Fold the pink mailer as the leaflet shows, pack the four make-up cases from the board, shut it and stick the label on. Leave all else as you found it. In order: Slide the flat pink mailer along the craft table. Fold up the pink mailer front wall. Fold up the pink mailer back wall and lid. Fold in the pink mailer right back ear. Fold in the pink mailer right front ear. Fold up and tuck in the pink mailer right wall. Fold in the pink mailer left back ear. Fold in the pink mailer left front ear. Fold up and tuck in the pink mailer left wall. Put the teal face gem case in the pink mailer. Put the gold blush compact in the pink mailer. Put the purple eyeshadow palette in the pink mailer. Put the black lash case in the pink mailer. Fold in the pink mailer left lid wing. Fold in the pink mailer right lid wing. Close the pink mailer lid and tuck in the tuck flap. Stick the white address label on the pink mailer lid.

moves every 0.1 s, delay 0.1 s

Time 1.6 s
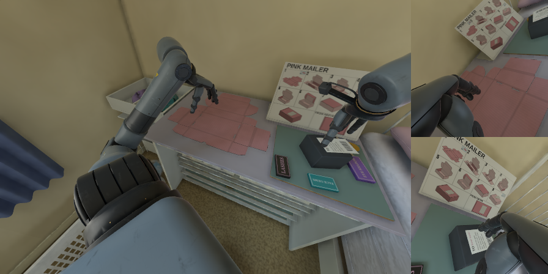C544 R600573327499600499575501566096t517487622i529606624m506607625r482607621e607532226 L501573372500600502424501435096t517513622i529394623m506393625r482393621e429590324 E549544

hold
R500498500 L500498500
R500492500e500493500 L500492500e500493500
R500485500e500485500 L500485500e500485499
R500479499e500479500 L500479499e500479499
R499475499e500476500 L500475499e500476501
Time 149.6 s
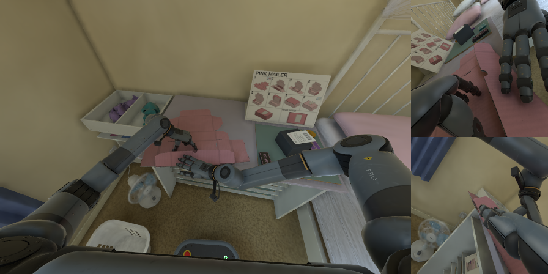C548 R489654327477595519419470550028t558603574i533643596m506653601r478644597e595569296 L475646363505600502401505485074t517518618i529399625m506456575r487460566e410600283 E503548

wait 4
Lt500500501
Rr501494507
hold
hold
Rr501494506
R501507502r501495506
R501508503r501494506 Lt501498500
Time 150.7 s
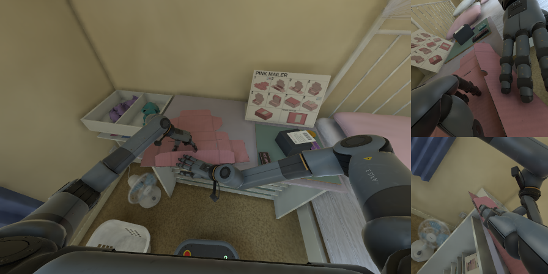C548 R489654327477595519419470550028t558603574i533643596m506653601r478644597e595569296 L475646363504600502401505485075t516519619i529399625m506456575r487460566e410600283 E503548

R501508504r501493507
Rr501492508
R501508503r501493507
R501507503r501492508
hold
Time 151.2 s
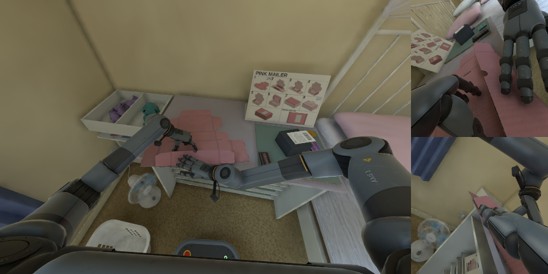C548 R489655327476595519419470550028t558603574i533643596m506653601r478645595e595570296 L475646363504600502401505485074t516518618i529399625m506456575r487460566e410600283 E503548

hold
R501507503
Rr501492509
hold
Rr501491509
hold
Rr501491509
Rr501491510
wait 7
Lt500499501
hold
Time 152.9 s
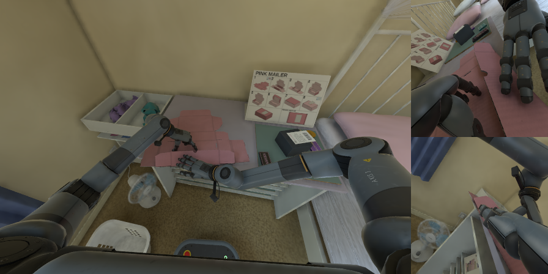C548 R489654328476595519419470550028t558603574i533643596m506653601r478645597e595570296 L475646363504600502401505485074t516518618i529399625m506456575r487460566e410600283 E503548

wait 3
Rr501491509
hold
hold
Rr502490509
hold
hold
R501506496497502503500r502489510
R502505489498503507500e513520482
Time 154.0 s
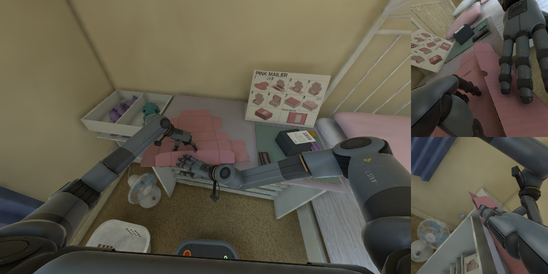C548 R489654328476595520419469550028t558603574i533643596m506653601r478644597e595570296 L475646363504600502401505485074t516518618i529398625m506456575r487460566e410600283 E503548

R503503485498502507500r502490509e513516483
R502500486499501504500r501494506
R501500486499501502500r501497503
R500501486
R501503486r500501500
